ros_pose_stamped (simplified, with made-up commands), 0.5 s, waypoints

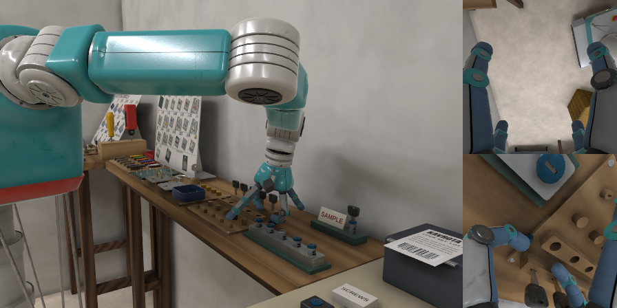R 423 -404 11, 1 21 -98, 34 92 20, 39, tips 0 -24 109, 96 0 108, 0 29 111, -96 0 109. L 269 502 236, 0 0 -100, 42 -91 0, 126, tips 0 73 123, 73 0 123, 0 -73 123, -73 0 123. Base. Camera -240 -864 294, 75 64 -18, 65 -76 0
right_pose: {position: {x: 0.4226, y: -0.4037, z: 0.0108}, orientation: {x: -0.170, y: -0.980, z: -0.103, w: 0.014}}
right_gripper: {position: 0.0389}
right_thumb: {thumb_x: 0.0000, thumb_y: -0.0236, thumb_z: 0.1089}
right_index: {index_x: 0.0964, index_y: 0.0000, index_z: 0.1084}
right_middle: {middle_x: 0.0000, middle_y: 0.0287, middle_z: 0.1113}
right_ring: {ring_x: -0.0959, ring_y: 0.0000, ring_z: 0.1089}
left_pose: {position: {x: 0.2693, y: 0.5023, z: 0.2359}, orientation: {x: -0.976, y: -0.217, z: 0.000, w: 0.002}}
left_gripper: {position: 0.1261}
left_thumb: {thumb_x: 0.0000, thumb_y: 0.0726, thumb_z: 0.1232}
left_index: {index_x: 0.0727, index_y: 0.0000, index_z: 0.1233}
left_middle: {middle_x: 0.0000, middle_y: -0.0728, middle_z: 0.1231}
left_ring: {ring_x: -0.0728, ring_y: 0.0000, ring_z: 0.1231}
base: {forward: 0.0000, left: 0.0000, turn_left: 0.000}

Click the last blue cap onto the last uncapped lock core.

right_gripper: {position: 0.0457}
right_thumb: {thumb_x: 0.0000, thumb_y: -0.0297, thumb_z: 0.1113}
right_index: {index_x: 0.0956, index_y: 0.0000, index_z: 0.1087}
right_middle: {middle_x: 0.0000, middle_y: 0.0290, middle_z: 0.1115}
right_ring: {ring_x: -0.0962, ring_y: 0.0000, ring_z: 0.1087}
left_pose: {position: {x: 0.2688, y: 0.5024, z: 0.2365}, orientation: {x: -0.977, y: -0.213, z: -0.001, w: 0.001}}
left_thumb: {thumb_x: 0.0000, thumb_y: 0.0727, thumb_z: 0.1231}
left_index: {index_x: 0.0724, index_y: 0.0000, index_z: 0.1227}
base: {forward: 0.0000, left: -0.0001, turn_left: 0.001}
